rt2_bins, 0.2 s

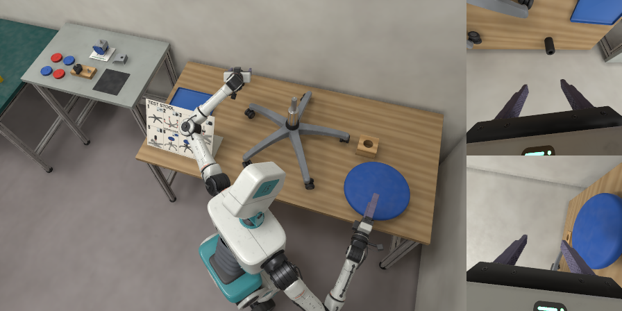R 576 -203 267, 87 50 0, 0 0 -100, 90. L 494 699 388, 53 63 -57, -77 64 0, 86. Base. Camera -166 -448 1806, 21 46 -87, 83 -55 -9

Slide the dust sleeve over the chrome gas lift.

0 128 128 128 128 128 128 76 127 129 128 128 128 128 83 128 128 115
